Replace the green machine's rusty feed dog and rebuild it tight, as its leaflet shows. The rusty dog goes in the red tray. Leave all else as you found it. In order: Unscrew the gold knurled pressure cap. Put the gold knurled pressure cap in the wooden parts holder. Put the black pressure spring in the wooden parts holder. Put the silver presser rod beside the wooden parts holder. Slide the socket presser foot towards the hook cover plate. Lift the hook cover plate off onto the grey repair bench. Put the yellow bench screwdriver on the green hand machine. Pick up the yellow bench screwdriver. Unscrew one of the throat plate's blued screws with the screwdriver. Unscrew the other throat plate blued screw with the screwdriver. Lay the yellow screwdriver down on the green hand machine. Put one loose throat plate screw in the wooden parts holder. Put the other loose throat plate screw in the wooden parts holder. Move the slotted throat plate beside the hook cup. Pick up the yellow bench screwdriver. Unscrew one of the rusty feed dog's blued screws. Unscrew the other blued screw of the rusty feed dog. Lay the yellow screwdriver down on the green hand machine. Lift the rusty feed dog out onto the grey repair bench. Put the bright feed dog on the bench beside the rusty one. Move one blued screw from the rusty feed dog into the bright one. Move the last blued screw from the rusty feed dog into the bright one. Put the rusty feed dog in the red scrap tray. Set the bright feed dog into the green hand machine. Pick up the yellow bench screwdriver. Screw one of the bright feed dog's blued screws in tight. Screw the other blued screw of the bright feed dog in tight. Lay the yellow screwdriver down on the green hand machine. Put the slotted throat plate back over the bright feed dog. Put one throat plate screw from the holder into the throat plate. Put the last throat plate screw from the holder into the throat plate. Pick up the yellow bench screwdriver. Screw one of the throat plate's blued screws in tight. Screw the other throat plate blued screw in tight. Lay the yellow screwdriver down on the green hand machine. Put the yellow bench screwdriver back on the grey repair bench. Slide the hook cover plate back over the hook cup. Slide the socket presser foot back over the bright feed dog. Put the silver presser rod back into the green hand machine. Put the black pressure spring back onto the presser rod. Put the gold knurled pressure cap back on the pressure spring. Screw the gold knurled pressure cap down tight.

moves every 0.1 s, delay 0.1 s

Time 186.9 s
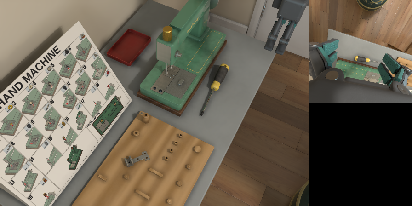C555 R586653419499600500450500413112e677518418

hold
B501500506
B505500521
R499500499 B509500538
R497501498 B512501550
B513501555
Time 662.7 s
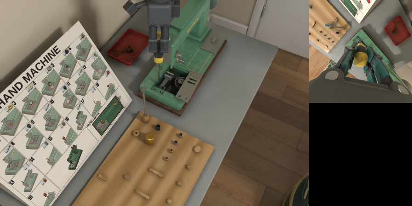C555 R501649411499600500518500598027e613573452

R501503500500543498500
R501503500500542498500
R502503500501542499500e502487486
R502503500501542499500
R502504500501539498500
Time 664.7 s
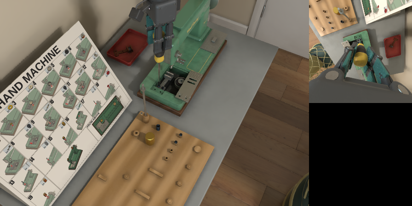C555 R502648410500600500450500587027e612577455

R500500499500448500500
R500499499500449500500
R500500500500449500500
R500500500500448501500
R500500500500453501500
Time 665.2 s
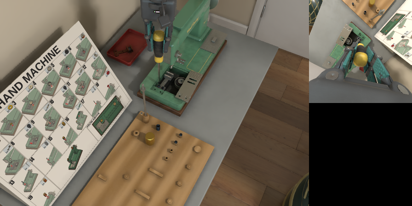C555 R501648410500600500400500495027e611585460

R501500499500461500500
R500499499500472500500
R500499500500483500500
R501500500500491500500
R500500499
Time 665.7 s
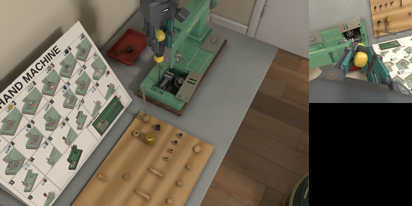C555 R501648410500600500414500449027e610588461

hold
hold
hold
R501501499500492500500
R501502499500486500500
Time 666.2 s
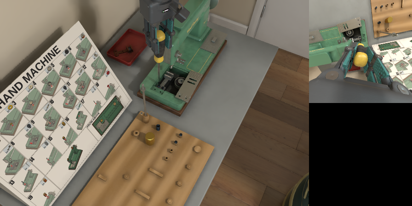C555 R501648410500600500417500445027e610588461

R501501499500491500500
hold
R500499500
hold
hold
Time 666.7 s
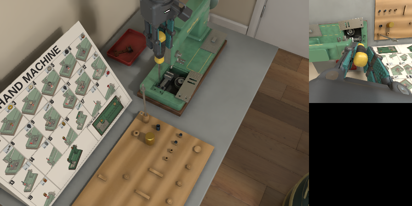C555 R502648410500600500421500438027e610589461

R500500500500502500500
R500500500500503500500
R500501500500502500500
R500502499500503500500
R501502499500510500500
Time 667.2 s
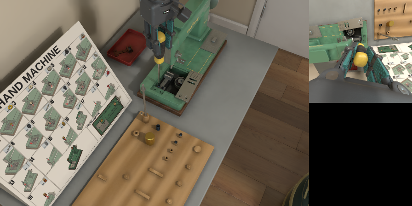C555 R501649410500600500419500442027e610589461

R500502500500519500500
R500502500500530500500
R500502500500538500500
R500501500500542500500e502489495
R500501500500540499500
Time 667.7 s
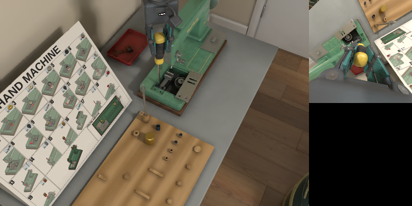C555 R502649410499600500400499497027e611585460

R500500500500489500500
hold
hold
hold
hold
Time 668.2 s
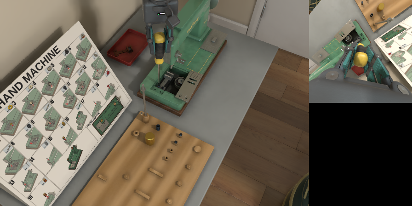C555 R502649410499600499401499488027e611586461

R500501499501507500500
R499501498501515499500
R499501498501519499500
R500501499500519499500
R501501500500519500500
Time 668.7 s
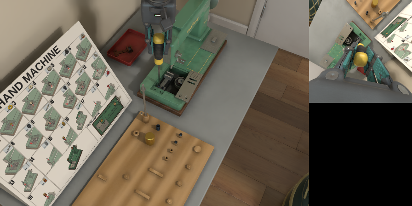C555 R501649409500600501401500513027e610584459

R501501501500520500500
R500501500500521499500
R499501500500519499500
R500501500500512499500
hold
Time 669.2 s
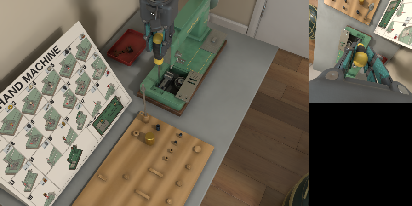C555 R501649410500600501410500543027e611583458

hold
hold
R500501500500510499500
R500501500500519499500
R500501500500521499500
R500501500500519500500
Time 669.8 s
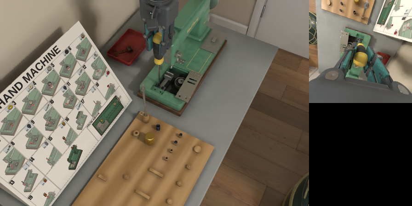C555 R501649410500600501418500557027e611581457

R500501500500513500500
hold
hold
R500501500500497500500
R500500500500493500500
